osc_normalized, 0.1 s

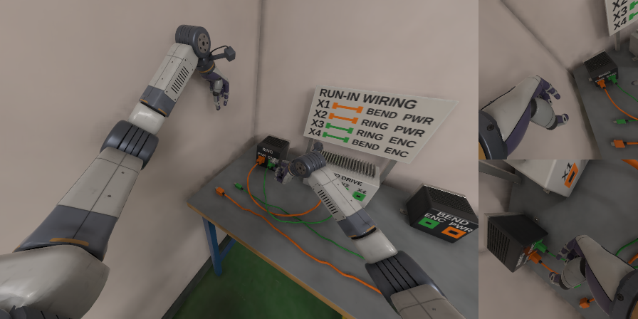R 716 29 115, 56 79 -24, 17 -39 -90, 18, tips 15 23 124, 15 70 125, 7 43 74, -10 40 66, -21 39 59. L 718 263 366, 0 0 -100, -99 14 0, 23, tips 15 -21 125, 15 -73 126, 6 -44 74, -10 -40 66, -21 -39 59. Base. Head 16 36. Camera 134 24 557, 78 22 -59, 28 -96 0

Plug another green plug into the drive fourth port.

[-0.019, 0.033, 0.014, -0.078, -0.032, 0.048, 0.62, 0.000, 0.000, 0.000, 0.000, 0.000, 0.000, 0.000, 0.000, 0.000, 0.000, 0.000, 0.000, 0.000, 0.000, 0.000, 0.000, 0.000, 0.000, 0.000, 0.000, 0.000, 0.52, 0.000, 0.000, 0.000, 0.000, 0.000, 0.000, 0.000, 0.000, 0.000, 0.000, 0.000, 0.000, 0.000, 0.000, 0.000, 0.000, 0.000, 0.000, 0.000, 0.000]
